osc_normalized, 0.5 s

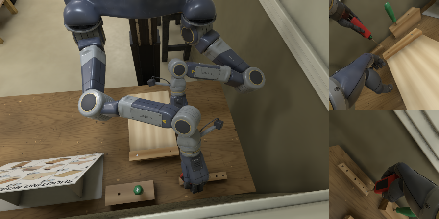R 612 128 199, 6 -6 -100, 96 26 4, 34, tips -1 20 122, 19 66 125, 5 71 125, -12 76 122, -28 65 110. L 363 99 123, 0 0 -100, -100 0 0, 64, tips 15 -7 124, 21 -86 125, 5 -86 125, -12 -86 122, -27 -88 109. Base. Camera 669 5 819, -46 7 -89, 11 99 2

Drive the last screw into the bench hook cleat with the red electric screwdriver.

[0.011, -0.004, -0.025, 0.000, 0.000, 0.000, 0.61, 0.000, 0.000, 0.000, 0.000, 0.000, 0.000, 0.000, 0.000, 0.000, 0.000, 0.000, 0.000, 0.000, 0.000, 0.000, 0.000, 0.000, 0.000, 0.000, 0.000, 0.000, -0.33, 0.000, 0.000, 0.000, 0.000, 0.000, 0.000, 0.000, 0.000, 0.000, 0.000, 0.000, 0.000, 0.000, 0.000, 0.000, 0.000, 0.000, 0.000]
